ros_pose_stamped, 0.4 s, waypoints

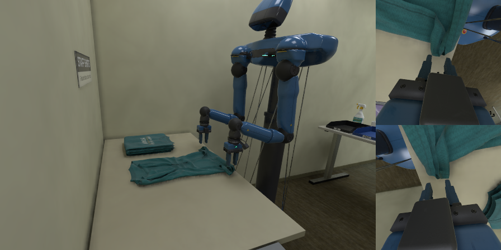R 350 -184 76, 0 0 -100, 100 0 0, 34. L 339 178 76, 0 0 -100, -100 1 0, 34. Base. Camera 926 1026 571, -34 -90 -27, -94 34 3
right_pose: {position: {x: 0.3502, y: -0.1842, z: 0.0758}, orientation: {x: 0.707, y: 0.707, z: 0.000, w: 0.000}}
right_gripper: {position: 0.0343}
left_pose: {position: {x: 0.3392, y: 0.1777, z: 0.0763}, orientation: {x: -0.705, y: 0.710, z: -0.002, w: 0.000}}
left_gripper: {position: 0.0336}
base: {forward: 0.0000, left: 0.0000, turn_left: 0.000}

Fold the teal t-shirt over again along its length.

right_pose: {position: {x: 0.3702, y: -0.1870, z: 0.0513}, orientation: {x: 0.707, y: 0.707, z: 0.000, w: 0.000}}
right_gripper: {position: 0.0383}
left_pose: {position: {x: 0.3475, y: 0.1802, z: 0.0500}, orientation: {x: -0.705, y: 0.710, z: -0.002, w: 0.000}}
left_gripper: {position: 0.0376}
base: {forward: -0.0001, left: 0.0000, turn_left: 0.000}
